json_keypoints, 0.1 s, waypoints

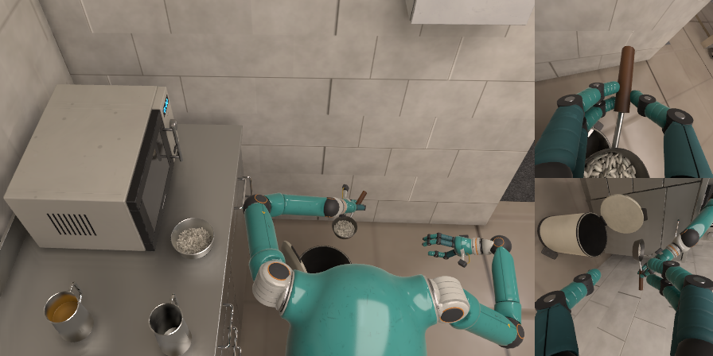R 419 -313 705, 19 88 -43, 8 42 90, 59, tips 0 -39 146, 12 38 147, -12 38 147. L 635 -68 655, 53 -52 -67, -42 -85 33, 11, tips 0 15 145, 12 -13 146, -12 -13 147. Camera -552 185 2309, 62 5 -78, 5 -100 -3
{"right": {"points": [396.2, -418.8, 756.0, 415.8, -329.4, 668.8, 422.2, -296.1, 740.5], "thumb": [0.0, -38.8, 145.6], "index": [11.5, 37.6, 146.8], "middle": [-11.5, 37.6, 146.8]}, "left": {"points": [570.8, -4.7, 734.7, 628.0, -80.7, 659.9, 641.1, -54.3, 649.6], "thumb": [0.0, 14.9, 144.7], "index": [11.5, -13.4, 146.2], "middle": [-11.5, -13.2, 147.0]}}

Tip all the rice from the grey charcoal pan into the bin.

{"right": {"points": [396.8, -418.8, 756.4, 415.9, -329.7, 668.7, 422.5, -295.9, 740.7], "thumb": [0.0, -39.1, 145.6], "index": [11.5, 37.9, 146.8], "middle": [-11.5, 37.9, 146.8]}, "left": {"points": [568.9, -6.0, 733.2, 628.7, -76.3, 655.8, 636.8, -59.1, 649.1], "thumb": [0.0, -10.1, 132.5], "index": [11.5, 7.4, 136.8], "middle": [-11.5, 11.6, 133.1]}}
